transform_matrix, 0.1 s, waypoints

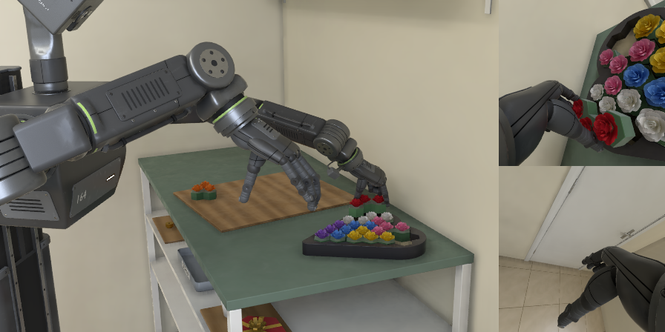R 524 -218 308, 0 0 -100, 100 0 0, 81, tips 13 -10 103, 18 89 104, 3 89 105, -11 90 102, -24 88 86. L 615 457 67, -3 32 -95, -100 -6 1, 46, tips 13 1 106, 13 -77 107, 6 -38 52, -9 -36 47, -18 -35 42. Base. Camera 699 -1039 603, -24 93 -28, 97 24 -4
right matrix: -0.001 1.000 -0.002 0.524 1.000 0.001 -0.001 -0.218 -0.001 -0.002 -1.000 0.308; gripper: 0.081; thumb: 0.013 -0.010 0.103; index: 0.018 0.089 0.104; middle: 0.003 0.089 0.105; ring: -0.011 0.090 0.102; little: -0.024 0.088 0.086
left matrix: 0.053 -0.998 -0.033 0.615 -0.945 -0.061 0.321 0.457 -0.322 0.014 -0.947 0.067; gripper: 0.046; thumb: 0.013 0.001 0.106; index: 0.013 -0.077 0.107; middle: 0.006 -0.038 0.052; ring: -0.009 -0.036 0.047; little: -0.018 -0.035 0.042
base: 0.000 0.000 0.000

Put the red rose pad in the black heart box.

right matrix: -0.001 1.000 -0.001 0.524 1.000 0.001 0.000 -0.218 0.000 -0.001 -1.000 0.308
left matrix: 0.054 -0.998 -0.032 0.615 -0.945 -0.061 0.321 0.457 -0.322 0.013 -0.947 0.058; gripper: 0.031; thumb: 0.013 -0.014 0.108; index: 0.014 -0.061 0.108; middle: 0.006 -0.037 0.053; ring: -0.008 -0.035 0.047; little: -0.018 -0.035 0.043
